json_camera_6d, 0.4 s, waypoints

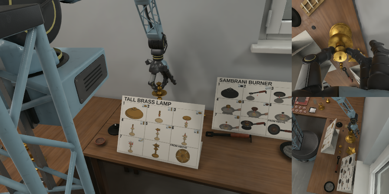R 81 -61 1275, 7 86 50, 75 -37 55, 30, tips 0 -28 176, 30 95 176, 0 26 178, -30 105 172. Camera 805, -7 -86 -50
{"arm": {"position": [0.081, -0.061, 1.275], "rotation": [-0.657, -0.336, 0.675, 0.751, -0.373, 0.545], "gripper": 0.030, "thumb": [0.000, -0.028, 0.176], "index": [0.030, 0.095, 0.176], "middle": [0.000, 0.026, 0.178], "ring": [-0.030, 0.105, 0.172]}}

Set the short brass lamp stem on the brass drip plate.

{"arm": {"position": [0.080, -0.061, 1.276], "rotation": [-0.261, -0.468, 0.844, 0.963, -0.185, 0.195], "gripper": 0.015, "thumb": [0.000, -0.020, 0.174], "index": [0.030, 0.095, 0.176], "middle": [0.000, 0.012, 0.174], "ring": [-0.030, 0.108, 0.170]}}
